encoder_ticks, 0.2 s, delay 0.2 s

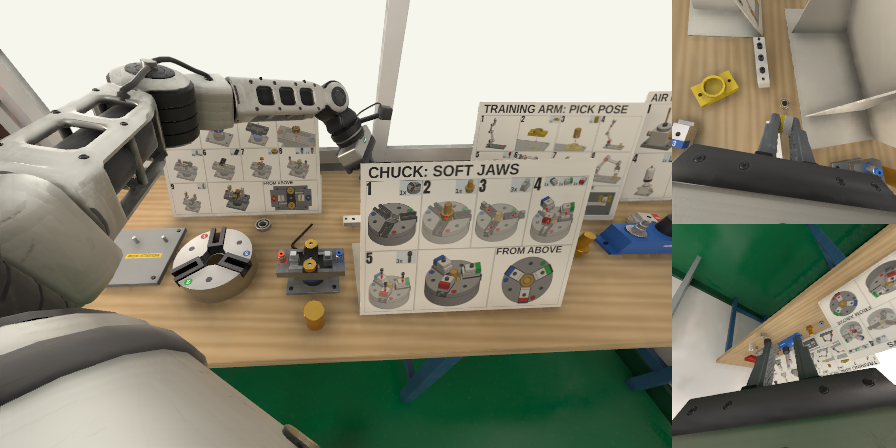R joints 108 117 -69 137 100 -89 21, 280 -411 332, 57 0 -82, 0 100 0, 26. L joints 90 39 -104 64 128 -59 115, 584 184 143, 13 -55 -82, -98 -22 0, 15. Torso joints 475. Base. Head 29 46. Camera 111 39 500, 61 34 -72, 48 -88 0
3276,3383,1267,3605,3185,1036,2288,26,3077,2496,861,2781,3508,1377,3353,15,475,0,0,2048,2374,2568

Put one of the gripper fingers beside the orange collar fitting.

3276,3384,1266,3606,3185,1037,2287,26,3136,2598,922,2830,3524,1068,3076,0,475,0,0,2048,2374,2568
